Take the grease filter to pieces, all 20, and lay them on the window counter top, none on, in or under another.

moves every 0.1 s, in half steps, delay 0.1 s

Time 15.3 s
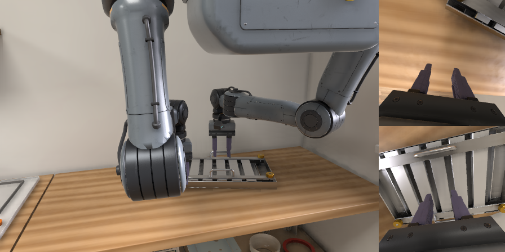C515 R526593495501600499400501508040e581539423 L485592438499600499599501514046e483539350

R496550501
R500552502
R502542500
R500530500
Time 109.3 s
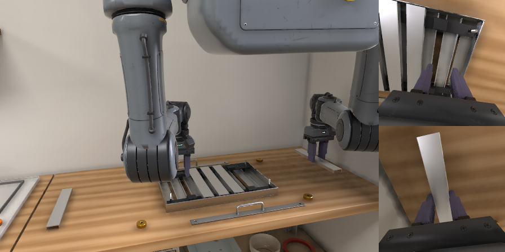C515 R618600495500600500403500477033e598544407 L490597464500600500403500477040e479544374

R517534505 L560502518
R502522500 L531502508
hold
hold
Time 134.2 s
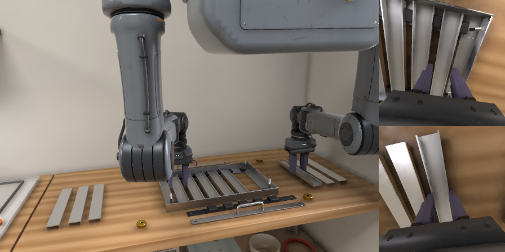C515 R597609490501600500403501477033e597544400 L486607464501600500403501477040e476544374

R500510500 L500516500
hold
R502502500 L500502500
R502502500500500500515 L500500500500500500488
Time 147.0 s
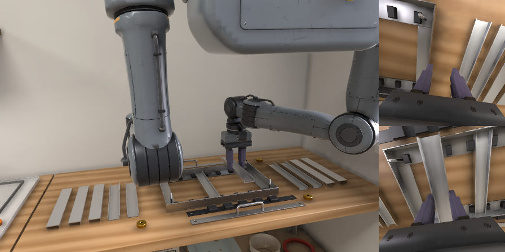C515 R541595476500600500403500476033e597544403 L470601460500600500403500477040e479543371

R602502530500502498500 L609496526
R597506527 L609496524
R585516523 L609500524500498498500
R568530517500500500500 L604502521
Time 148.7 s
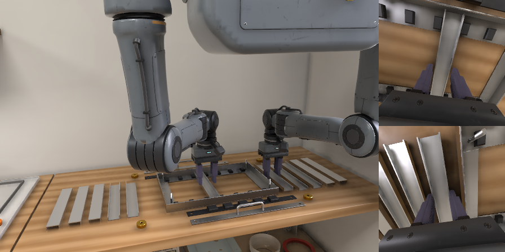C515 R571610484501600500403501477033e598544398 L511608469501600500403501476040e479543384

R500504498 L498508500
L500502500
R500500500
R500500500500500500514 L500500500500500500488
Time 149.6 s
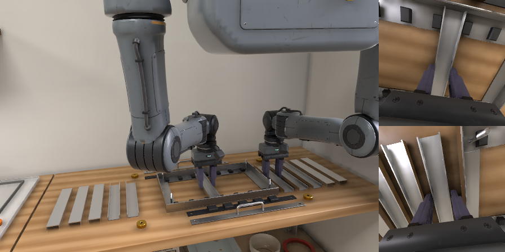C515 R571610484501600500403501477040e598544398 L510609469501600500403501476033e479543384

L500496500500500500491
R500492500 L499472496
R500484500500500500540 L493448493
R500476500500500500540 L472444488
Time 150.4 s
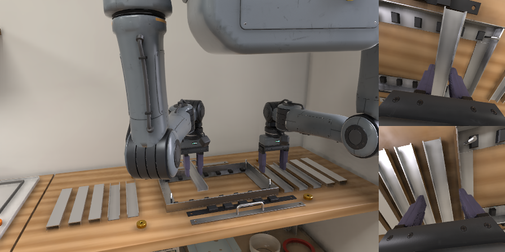C515 R572600485501600500403501477080e599544398 L493596464501600500403501477033e479544374

R510464522 L398500478
R515468529 L398500478
R516472534 L403504477
R512476531 L418516482
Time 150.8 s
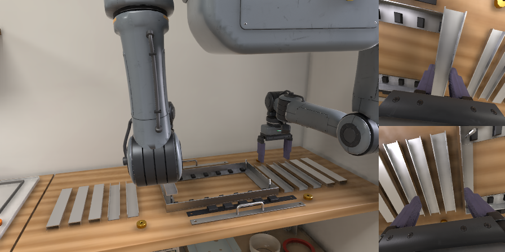C515 R574593491500600500403500477094e598544403 L471597459501600500403501477033e482543369

R511480525 L434528491
R511486518 L459540500
R507490514 L481546502
L496530501
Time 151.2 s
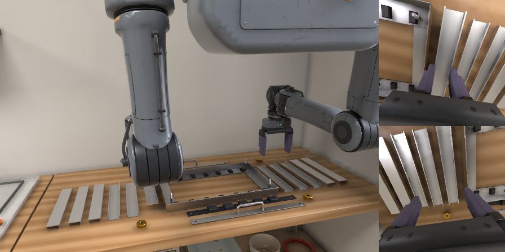C515 R576590495501600500403500477094e597543406 L462604458501600500403501476033e481543369

L500510500
hold
hold
L500510500
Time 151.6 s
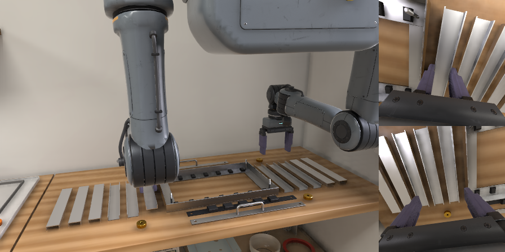C515 R577590495501600500403501477094e597543407 L461606458501600500403501476033e479543369

L500520498
L498522500
L500516500500502500514
L502508502500502500507
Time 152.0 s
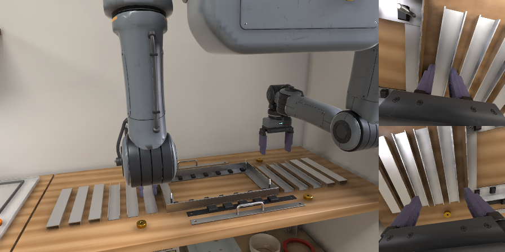C515 R577589495501600500403501477094e597543407 L461610458501600500403501477033e478543369

hold
hold
L500498500
L500480500
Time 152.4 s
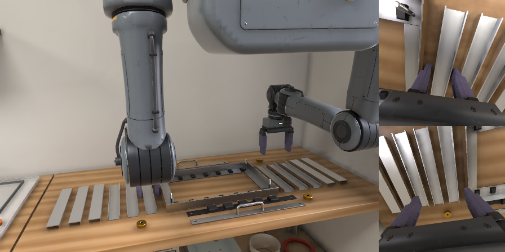C515 R577590495501600500403501477094e597543407 L461611458501600500403501477040e477543370

L500460500500500500540
L497444505500500500540
L487434514500500500540
L470438527500500500540
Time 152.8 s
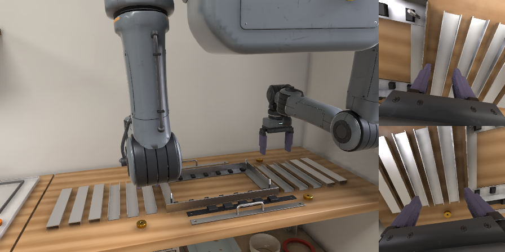C515 R577590495501600500403501477094e597543407 L460601459501600500403501477054e480543370

L457448534500500500533e510502555
L459460531
L471472521
L486486509
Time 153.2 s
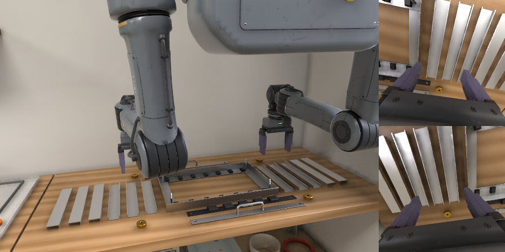C515 R577589495501600500403501477094e597544407 L452590465501600501403501477094e482544381

hold
L500500500
hold
hold
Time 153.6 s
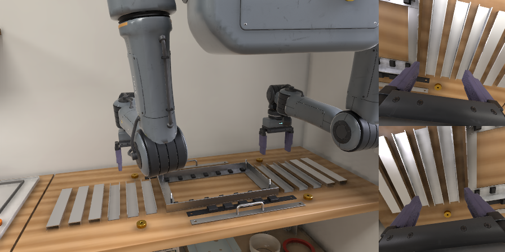C515 R577590495501600500403501477094e597544407 L451589466501600500403501477094e482543382

hold
hold
hold
hold
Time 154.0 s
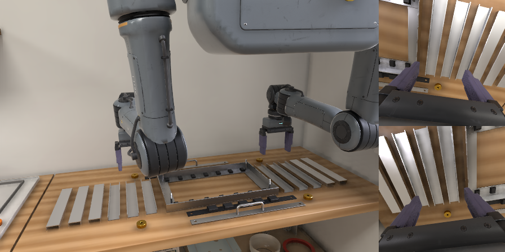C515 R577590495501600500403501477094e597544407 L451589466501600500403501477094e482543382

done
